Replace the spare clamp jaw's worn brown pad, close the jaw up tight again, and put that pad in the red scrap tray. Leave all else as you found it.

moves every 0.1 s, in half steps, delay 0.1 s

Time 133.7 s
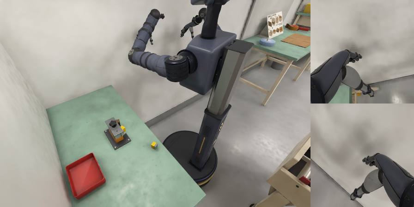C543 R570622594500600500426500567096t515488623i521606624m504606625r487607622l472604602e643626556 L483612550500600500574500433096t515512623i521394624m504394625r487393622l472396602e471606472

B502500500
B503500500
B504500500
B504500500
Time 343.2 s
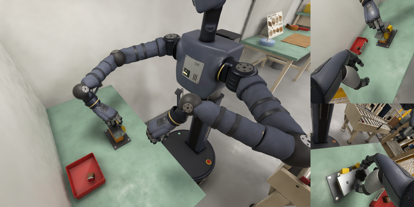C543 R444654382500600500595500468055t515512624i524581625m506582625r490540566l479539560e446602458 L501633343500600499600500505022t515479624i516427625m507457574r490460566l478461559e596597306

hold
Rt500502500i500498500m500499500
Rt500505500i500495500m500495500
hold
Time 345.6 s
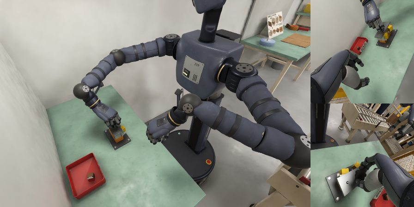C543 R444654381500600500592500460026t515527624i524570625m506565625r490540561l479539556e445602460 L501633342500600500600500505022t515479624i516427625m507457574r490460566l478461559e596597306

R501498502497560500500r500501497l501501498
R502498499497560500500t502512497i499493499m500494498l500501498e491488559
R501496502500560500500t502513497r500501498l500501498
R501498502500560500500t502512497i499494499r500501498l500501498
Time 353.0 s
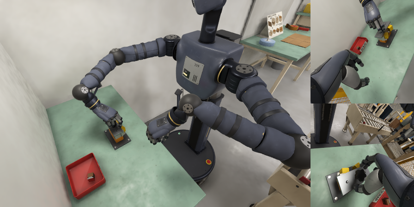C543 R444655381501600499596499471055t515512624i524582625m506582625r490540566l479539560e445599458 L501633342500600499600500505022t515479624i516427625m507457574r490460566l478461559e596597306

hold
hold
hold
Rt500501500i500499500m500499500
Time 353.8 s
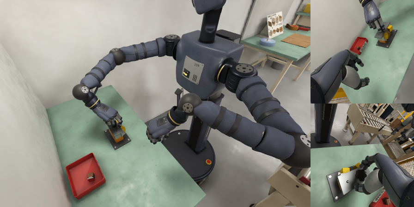C543 R444655382500600500596500471048t515515624i524578625m506578625r490540566l479539560e445599458 L501633343500600499600500505022t515479624i516427625m507457574r490460566l478461559e596597306

Rt500504500i500495500m500495500
Ri500496500m500495500
Rt500504500i500496500m500495500
Ri500496500m500495500
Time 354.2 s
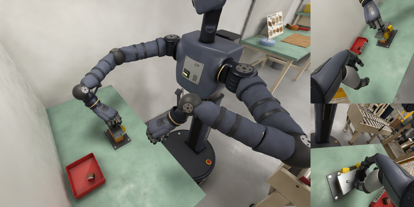C543 R444655382500600500596500471038t516519624i524572625m506573625r490540566l479539560e445599458 L501633342500600499600500505022t515479624i516427625m507457574r490460566l478461559e596597306

Rt499504500i500496500m500495500
Rt499504500i500496500m500501500
Rt500504500i500495500
Rt500504500i500501500
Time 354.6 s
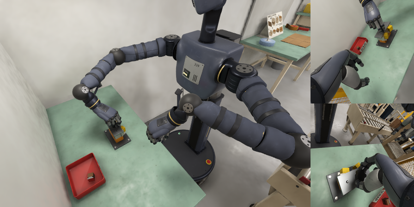C543 R444654382500600500596500471031t515523624i524569625m506569626r490540566l479539560e445599458 L501633342500600499600500505022t515479624i516427625m507457574r490460566l478461559e596597306

Rt500504500
Rt501506499i499495499m500496499
Rt501513497i499489498m500491498r500500497l501500498
Rt502521493i498485496m500488496
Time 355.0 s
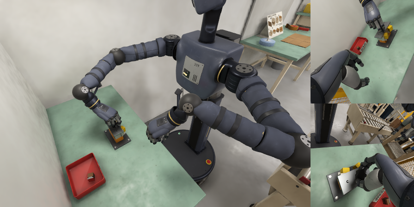C543 R444655382500600500596500471027t515527624i524568625m506571625r490540566l479539560e445599458 L501633342500600499600500505022t515479624i516427625m507457574r490460566l478461559e596597306

Rt503523492i498486496m500488496r500500497l501500497
Rt503526491i498485495m500487495r500500497l501500497
hold
Rt503526491r500500497l500500497
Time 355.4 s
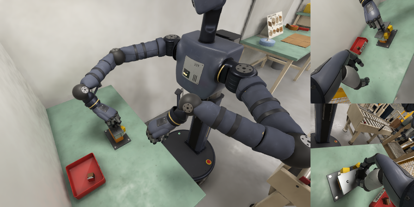C543 R444655382500600500596500471023t515529624i525564625m506568625r490540562l480539556e445599458 L501633342500600499600500505022t515479624i516427625m507457574r490460566l478461559e596597306

Rt503526490i497487496m500486495r500500497
Rt503527490l500500498
R500498500500504500500t503528490i497486496r500501498l500501498
R502498499500520500500r500501498
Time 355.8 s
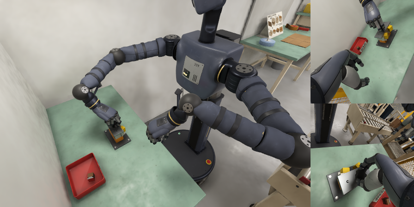C543 R444655382500600500596500471022t515529624i524564625m506568625r490540559l479539553e445599458 L501633342500600499600500505022t515479624i516427625m507457574r490460566l478461559e596597306

R502500499500536500500
R500500500500542500500t504530488i497485495m499485494r500501499l500501499
R502500499500544500500t504531487
R502500499500544500500t505531487i497485494m499484494r499501499l500501499
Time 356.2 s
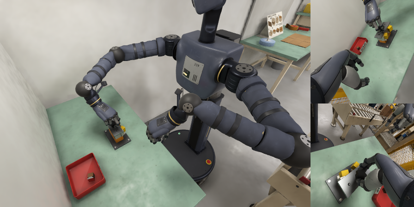C543 R444655382500600500585500448022t514529624i525563625m506568625r490541557l479540552e444600464 L501633343500600499600500505022t515479624i516427625m507457574r490460566l478461559e596597306

R502500499497544500500t505532487i496484494r499501499l500501499 L502500499
R502498499497544500500t505533486i496483494r499502499e494488539
R502498499500544500500i496483493
R500498497500544500500t506533485
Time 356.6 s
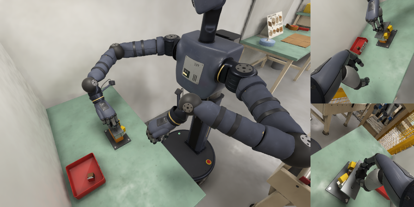C543 R444655382500600500567500426020t514529624i524564625m505565624r490542556l478541551e443599473 L501633343500600499600500505022t515479624i516427625m507457574r490460566l478461559e596597306

R500498497500544500500
R500498497500544500500
R500498497498544501500e498474521
R500498497498544501500 L499500498
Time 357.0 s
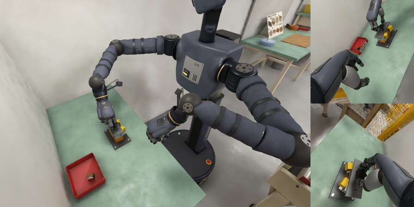C543 R444655382500600500536500407020t515529624i525564625m505565624r490543556l478542551e442596480 L501633343500600499600500505022t515479624i516427625m507457574r490460566l478461559e596597306

R500498497500544500500
R499498498500544500500
R499498498500540500500
R500498497500524500500
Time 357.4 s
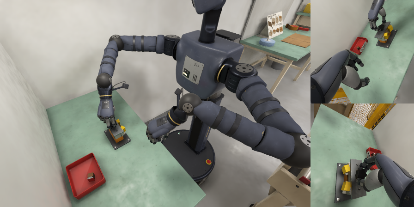C543 R444655382500600500505500400020t515530623i525564625m505565624r490543556l478542551e442590483 L501633343500600499600500505022t515479624i516427625m507457574r490460566l478461559e596597306

hold
hold
hold
R499498498501512502500
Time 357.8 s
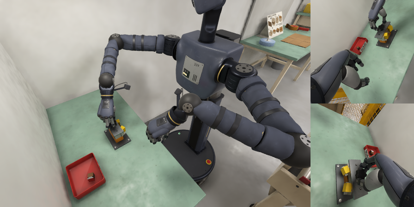C543 R444655382501600499498499400020t515530623i525564625m505565624r490543556l478542551e442588484 L501633343500600499600500505022t515479624i516427625m507457574r490460566l478461559e596597306

R500498497501526502500e501480494
R500498497501530502500t505532486i496481493
R498498497500530500500
R498498497500530500500
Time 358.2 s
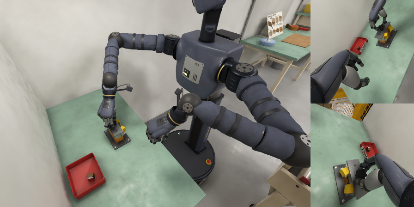C543 R444655381500600500483500401020t514530623i524564625m505565624r490543556l478542551e442586483 L501633343500600499600500505022t515479624i516427625m507457574r490460566l478461559e596597306

R498498497501530502500
R499498498501530502500
R499500498501528502500
R499500498501518502500
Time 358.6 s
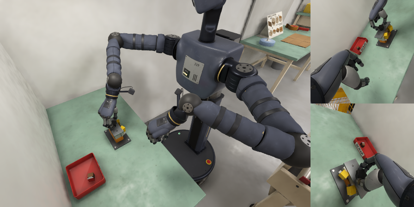C543 R444655381500600499460500408020t514530623i524564625m505565624r490543556l478542551e442586482 L501633342500600499600500505022t515479624i516427625m507457574r490460566l478461559e596597306

hold
hold
R499498498500512500500
R497498500500526500500e501496487
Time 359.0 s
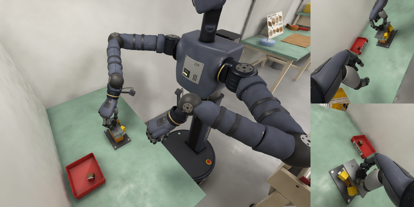C543 R444655381500600499454500411020t514530623i524564625m504565624r490543556l478542551e442586481 L501633343500600499600500505022t515479624i516427625m507457574r490460566l478461559e596597306

R497500500501532502500
R497500500501532502500
R499500498501532502500
R499500498501530502500
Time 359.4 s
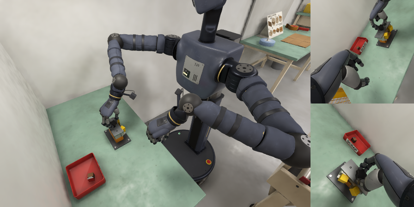C543 R444655381500600499435499424020t514530623i524564625m504565624r490543556l478542551e442586478 L501633342500600499600500505022t515479624i516427625m507457574r490460566l478461559e596597306

R499500498500518500500
hold
hold
R497500500503514500500
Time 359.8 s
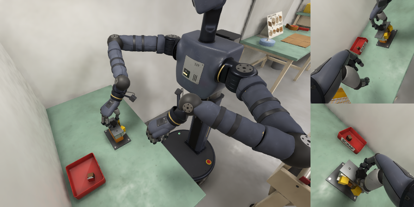C543 R444655381500600499428499431020t514530623i524564625m504565624r490543556l478542551e442587476 L501633343500600499600500505022t515479624i516427625m507457574r490460566l478461559e596597306

R499500498503526500500
R500500500500532500500e503496473
R498500501500532500500
R498500501500532500500
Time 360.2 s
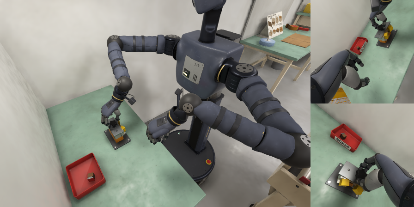C543 R444655381500600499416499445020t514530623i524564625m504565624r490543556l478542551e443587472 L501633342500600499600500505022t515479624i516427625m507457574r490460566l478461559e596597306

R500498500502530499500
R500498500503518500500
Ri496480492m501488495
hold
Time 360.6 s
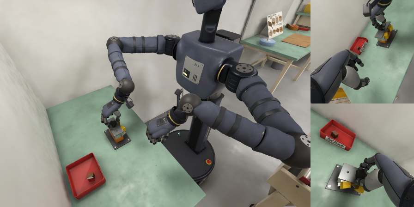C543 R444655381500600500408500460020t514530623i524564625m504565624r490543556l478542551e443587467 L501633342500600499600500505022t515479624i516427625m507457574r490460566l478461559e596597306

R498498501500500500500
hold
hold
R498498501500514500500
R500498500500526500500
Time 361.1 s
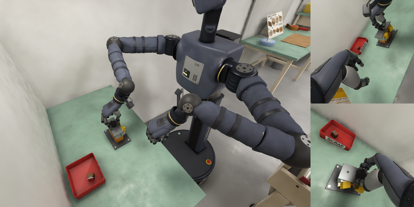C543 R444655381500600500408500461020t514530623i524564625m504565624r490543556l478542551e443587467 L501633342500600499600500505022t515479624i516427625m507457574r490460566l478461559e596597306

R500498500500532500500
R500498500500532500500e506498471
R498500501500532500500 L501500502
R498500501500528500500
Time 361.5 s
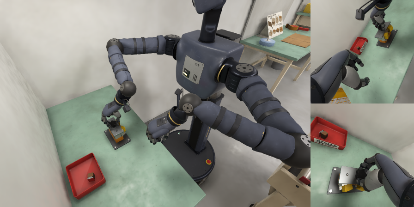C543 R444655381500600500401500483020t514530623i524564625m504565624r490543556l478542551e444587462 L501633342500600499600500505022t515479624i516427625m507457574r490460566l478461559e596597306

R500500503500518500500
hold
hold
hold
R498500501500514500500
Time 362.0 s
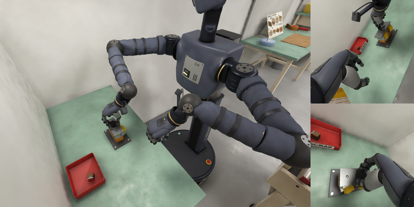C543 R444655381499600500400499494020t514530623i524564625m504565624r490543556l478542551e445588458 L501633342500600500600500505022t515479624i516427625m507457574r490460566l478461559e596597306

R498500501500526500500
R498500501502532499500
R498498501502532499500e508500474
R501498502500530500500
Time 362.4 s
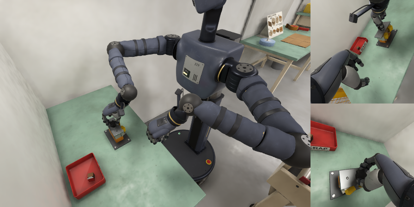C543 R444655381500600500400500509020t514530623i524564625m504565624r490543556l478542551e446589455 L501633342500600499600500505022t515479624i516427625m507457574r490460566l478461559e596597306

R500498503500528500500
R500498503500520500500
hold
hold
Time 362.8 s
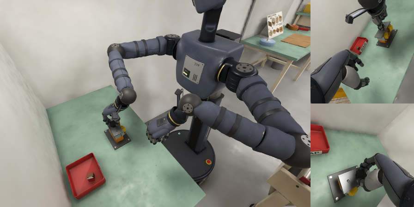C543 R443655381500600500404500528020t514530623i524564625m504565624r490543556l478542551e448590450 L501633342500600499600500505022t515479624i516427625m507457574r490460566l478461559e596597306

R500498503500512500500
R501498502500524500500
R501498502500528500500e511490477
R501498502500530500500e512476476
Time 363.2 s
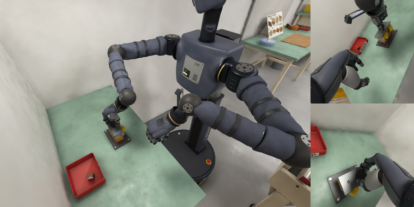C543 R443655381499600500407500537020t514530623i524564625m504565624r490543556l478542551e448591448 L501633342500600499600500505022t515479624i516427625m507457574r490460566l478461559e596597306

R502498503500530500500e513478473
R501500502502528499500e512480476
R502500503500518500500
R502498503500508500500
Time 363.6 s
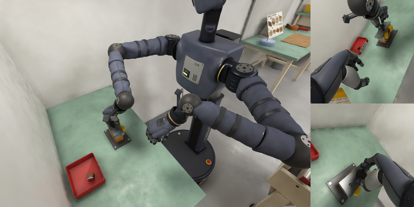C543 R443655381499600500416499554019t513530623i524564625m504565624r490543556l478542551e451586443 L501633342500600500600500505022t515479624i516427625m507457574r490460566l478461559e596597306

hold
hold
R502498503499512498500
R502498503499524498500
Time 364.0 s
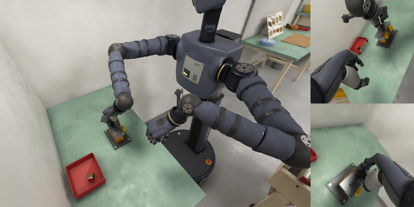C543 R443655381499600500419499558019t512530623i524564625m505566624r490543556l478542551e451586442 L501633342500600500600500505022t515479624i516427625m507457574r490460566l478461559e596597306

R502498503500530500500
R505498504500532500500
R505500504502532499500t510532486i497480492e511498482
R504500505500528497500e511486482
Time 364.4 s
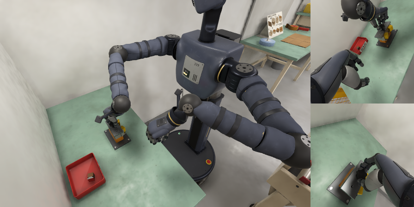C543 R443655381499600500431499573019t511531623i524563625m505566625r490543556l478542551e453588439 L501633342500600500600500505022t515479624i516427625m507457574r490460566l478461559e596597306

R504498505499518498500
Ri495480491m501487495
Rt511534485i495478491m500484495
hold
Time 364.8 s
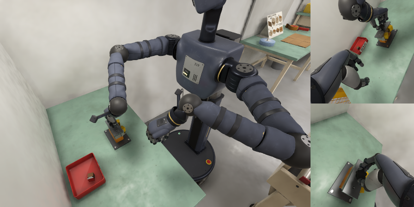C543 R443655381500600500442500581019t511531623i525562625m506566624r490543556l478542551e454586437 L501633342500600499600500505022t515479624i516427625m507457574r490460566l478461559e596597306

R505498504500502500500t512535485
R505498504500510500500
R505498504502516499500
R505498504502520499500t512536484m500484494e507498490
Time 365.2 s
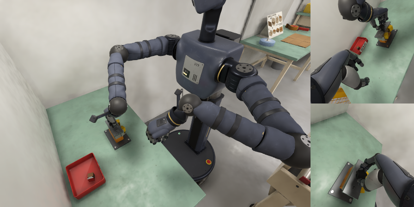C543 R443655381499600500443500582019t512530623i523562625m506566625r490543556l478542551e454587437 L501633342500600500600500505022t515479624i516427625m507457574r490460566l478461559e596597306

R505498504500520497500
hold
R505498504500506500500
hold
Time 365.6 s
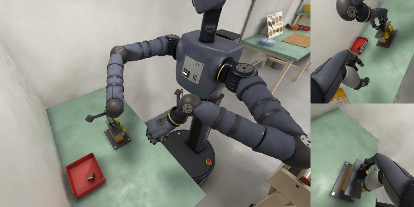C543 R443655381500600500453500588019t511530623i523562625m506566625r490543556l478542551e455587435 L501633342500600500600500505022t515479624i516427625m507457574r490460566l478461559e596597306

hold
R505498504502510499500t514536484e505494494
R505498504500518497500
R505498504500522497500e507496490
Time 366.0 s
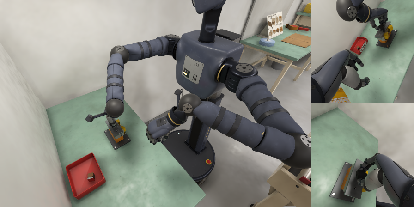C543 R443655381499600500455500589019t511530623i523562625m506566625r490543556l478542551e456586435 L501633342500600500600500505022t515479624i516427625m507457574r490460566l478461559e596597306

R501498502500520500500
R501498502500512500500e506494491
R501498502500506500500
Rt508536484i498477491
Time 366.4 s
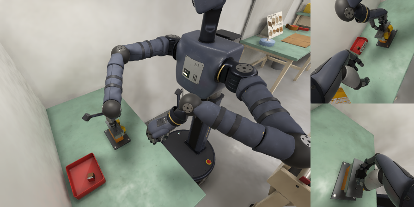C543 R443655381500600500465500594018t516530624i522563625m506564625r490543556l478542551e457585433 L501633342500600499600500505022t515479624i516427625m507457574r490460566l478461559e596597306

hold
R501498502500504500500
R498500501500510500500
R498500501500516500500t506535484i496477490e506496491
